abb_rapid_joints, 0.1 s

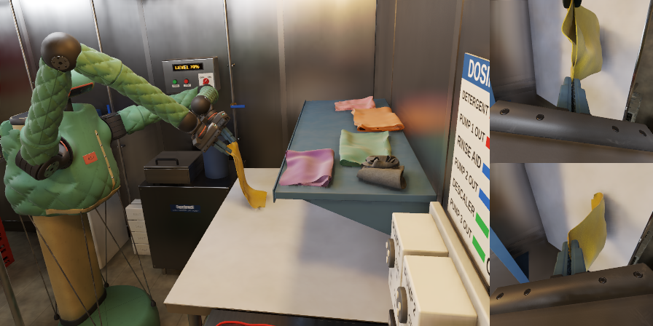R joints 145 16 -142 117 -117 30 12, 784 14 1143, 70 24 -68, -65 -19 -74, 3. L joints 103 50 -90 123 62 -74 -23, 763 136 1151, 68 -14 -72, -70 14 -70, 3. Torso joints 629. Base. Camera 1328 -1417 1646, -30 89 -34, 95 29 -8
T_ROB_R: MoveAbsJ [144.5,15.6,-141.6,117.5,-117.3,30.2,11.8], vmax, fine, tool0;
T_ROB_R: g_MoveTo 2.6;
T_ROB_L: MoveAbsJ [103.1,49.8,-89.7,123.4,62.2,-74.1,-22.9], vmax, fine, tool0;
T_ROB_L: g_MoveTo 2.8;
Set_torso [628.8];
Set_base [0.0,0.0,0.0];

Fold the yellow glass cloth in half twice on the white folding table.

T_ROB_R: MoveAbsJ [145.0,16.5,-140.5,114.7,-107.7,29.7,-0.2], vmax, fine, tool0;
T_ROB_R: g_MoveTo 0.0;
T_ROB_L: MoveAbsJ [103.9,49.3,-89.2,121.6,62.9,-73.9,-24.3], vmax, fine, tool0;
T_ROB_L: g_MoveTo 5.6;
Set_base [-0.2,0.0,0.0];
